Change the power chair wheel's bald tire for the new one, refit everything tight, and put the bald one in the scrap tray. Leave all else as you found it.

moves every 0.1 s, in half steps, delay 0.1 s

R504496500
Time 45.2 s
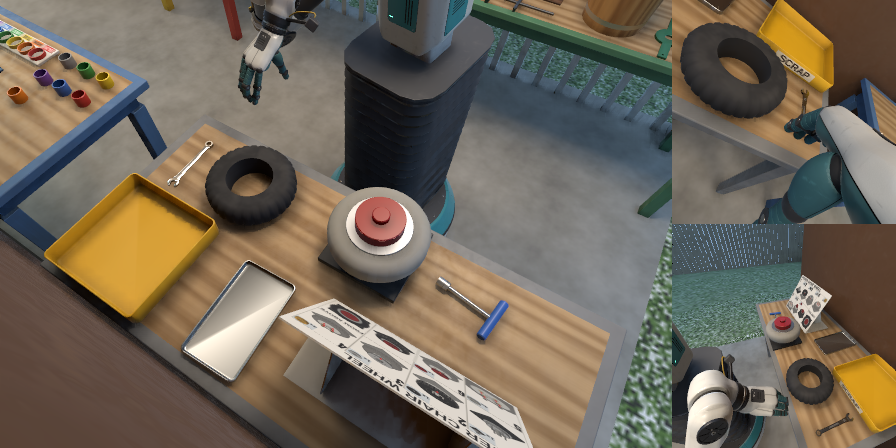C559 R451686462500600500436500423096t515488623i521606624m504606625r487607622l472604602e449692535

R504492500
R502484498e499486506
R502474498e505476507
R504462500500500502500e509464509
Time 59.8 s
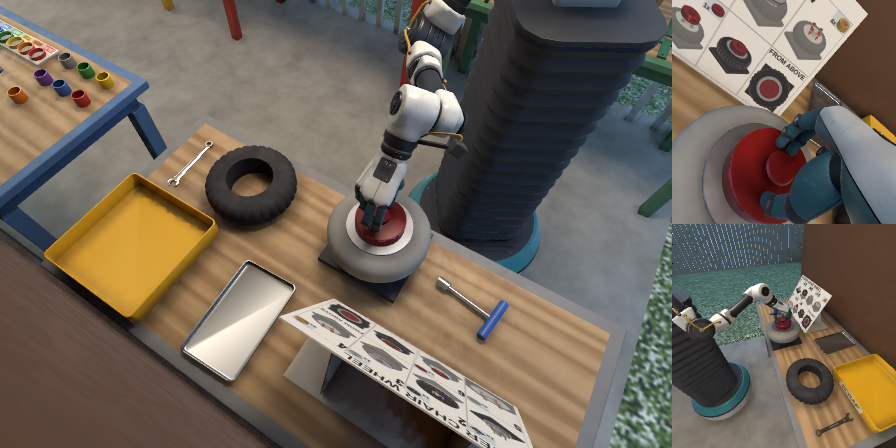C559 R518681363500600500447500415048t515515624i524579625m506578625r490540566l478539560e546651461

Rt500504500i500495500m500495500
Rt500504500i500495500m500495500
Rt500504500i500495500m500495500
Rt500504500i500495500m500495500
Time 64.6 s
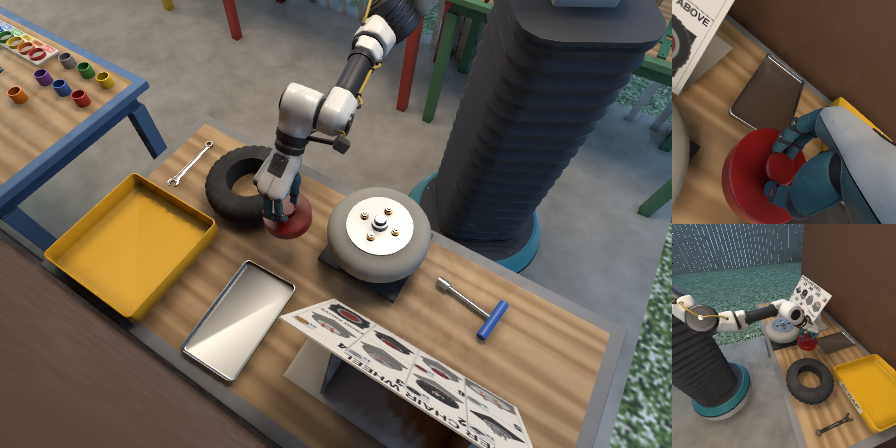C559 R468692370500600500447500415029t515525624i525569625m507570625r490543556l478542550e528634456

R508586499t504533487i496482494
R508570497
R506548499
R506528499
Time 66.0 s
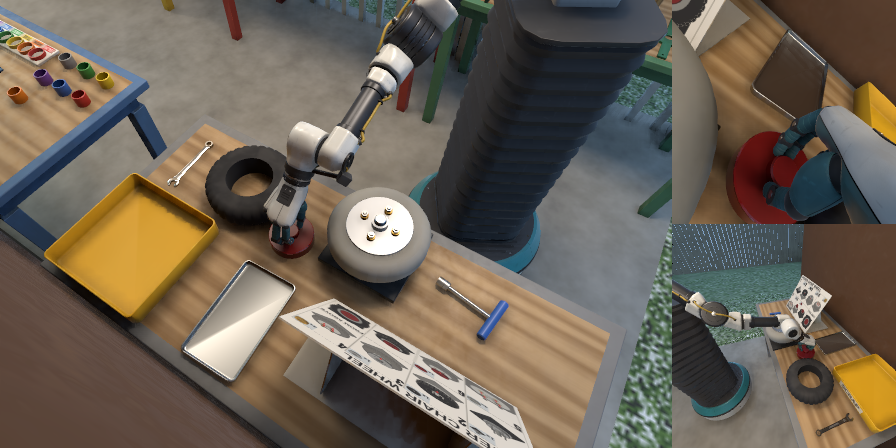C559 R469710369500600500447500415034t517522624i523570625m507574625r490543556l478542550e536637444

Rt499482500m500517500r500499503l500499503
Rt498482499i500511500m500516499r500498507l501498506
Rt499492500i500503500m500511500r500500504l501499502
Rt499502500m499506500r500499503l501498503
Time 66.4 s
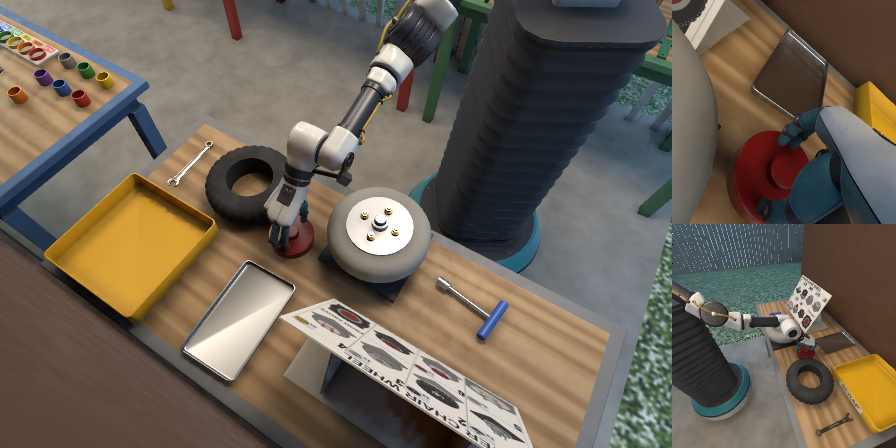C559 R469710369500600500447500415067t515504624i524583625m507591625r490541562l478540556e536637445

Rt500505500m500497500r500500502l501499503
Rt500505500m500494500r500500502
Rm500492500r500500502
Ri500502500m500494501r500500502l500500501
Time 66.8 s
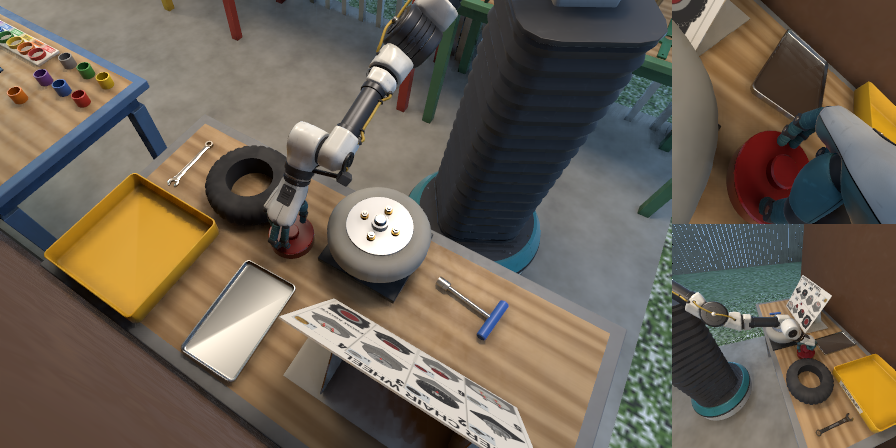C559 R469710369500600500447499415059t515509624i523582625m506586625r490541565l479539559e536637445

hold
Rr500499501
Rm500498500l500501501
Ri500499500
hold
Rm500498500
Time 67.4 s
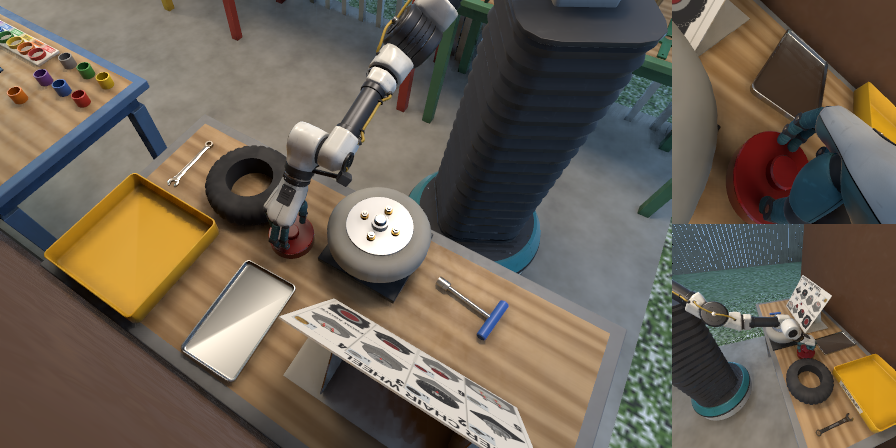C559 R469710369499600500447499415059t515510624i523583625m506584625r490540566l479539560e536637445

hold
R504492504
R504462504
R502424502
R502398498m500501500
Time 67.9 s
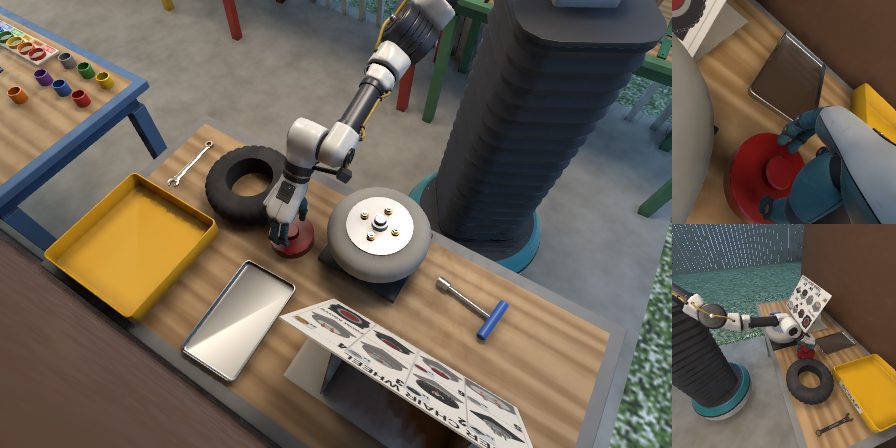C559 R469700369499600500447500415058t515510624i523583625m506582625r490540566l479539560e533637451

R502388496
R504390496
R512394497
R543416493500496498500
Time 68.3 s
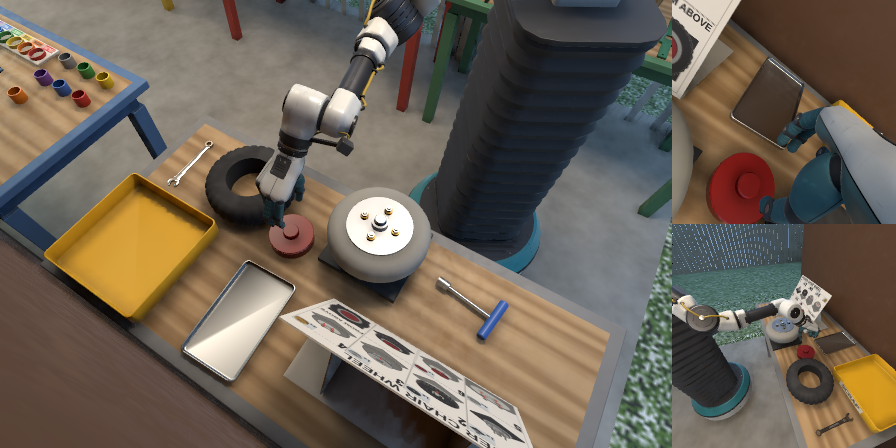C559 R471678368499600500447499415058t515510624i523583625m506583625r490540566l479539560e525632459

R578440486500494498500
R601468479500492500500
R610488474500492500500
R608498474500490498500
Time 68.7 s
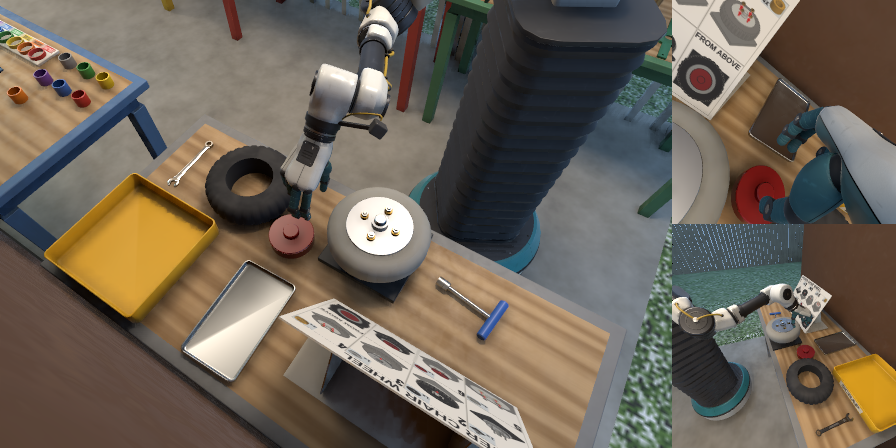C559 R492673363499600500452499412058t515510624i523583625m506583625r490540566l479539560e526635462

R601498475500490498500
R604496473500490500500
R610494470500490500500
R612492468500490500500
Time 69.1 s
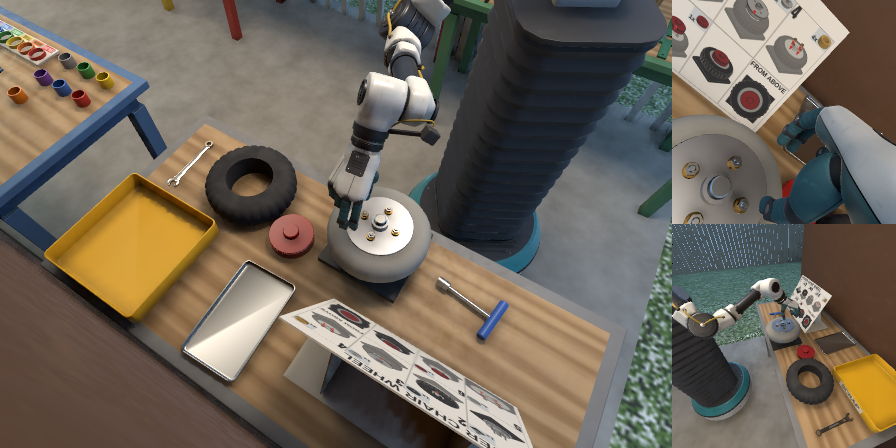C559 R512673358500600499458499409058t515510624i523583625m506583625r490540566l479539560e539645457

R608494470500492500500
R602496473500492500500
R601498475502490500500
R603498475502490500500
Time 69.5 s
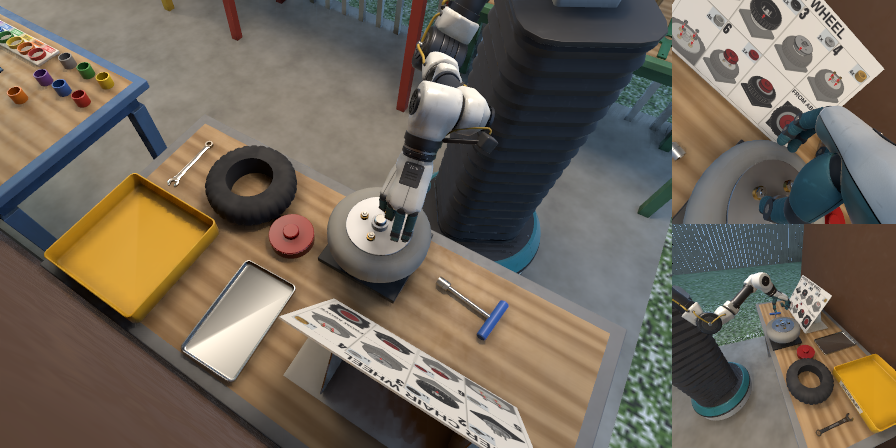C559 R534672352499600500464500407058t515510624i523583625m506583625r490540566l479539560e558653448

R599498475500492498500
R562498487
R523498496500498500500
R502498502
